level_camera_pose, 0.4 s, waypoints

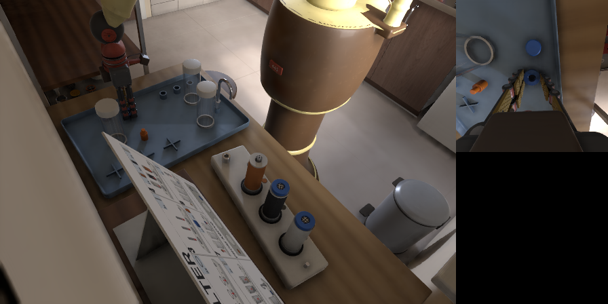R -271 694 734, 1 100 0, -48 0 88, 37. Base. Camera 720, 6 77 64, 100 -8 0
R432673433501600500452500588037 B500500500

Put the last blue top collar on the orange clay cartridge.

R432671433500600500452500588029 B501500500
